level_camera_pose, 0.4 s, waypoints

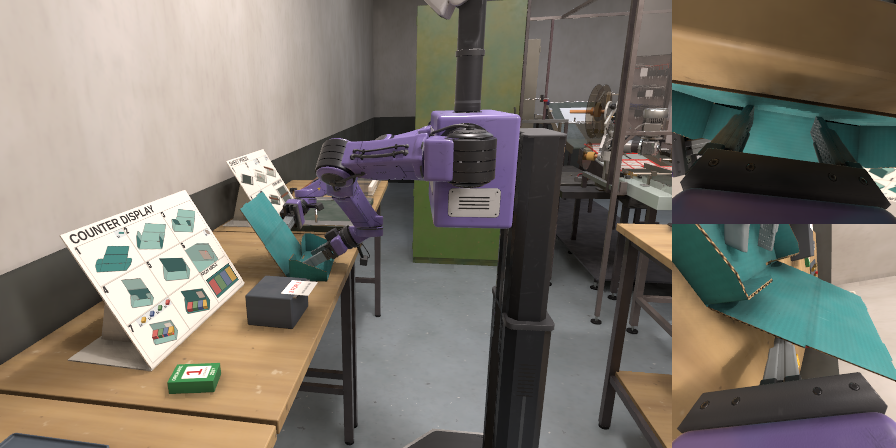R -187 419 1435, -32 33 -89, -11 -94 -31, 0. L -85 473 1301, -83 53 18, -21 0 -98, 80. Base. Camera 1374, -1 27 96, 100 3 0
R453605609468533411489406469000 L479618575417553518479500402080 B500500500

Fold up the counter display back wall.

R459600607479526406494403475000 L478621575419555517479500402080 B499500500
